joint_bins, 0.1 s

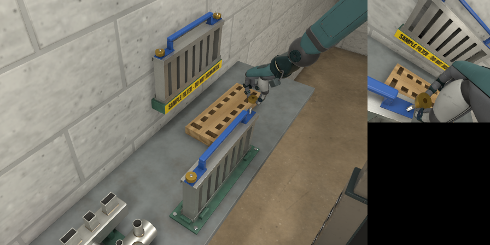R joints 107 23 125 -5 0, -69 -480 242, 0 1 -100, -29 -96 -1, 12, tips 15 28 124, 15 65 125, 6 44 63. Torso joints 803. Base. Camera 695 -213 844, -61 -42 -67, -58 82 0

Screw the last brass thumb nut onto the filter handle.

128 131 128 125 128 0 128 128 128 128 128 128 128 128 128 128 128 128 128
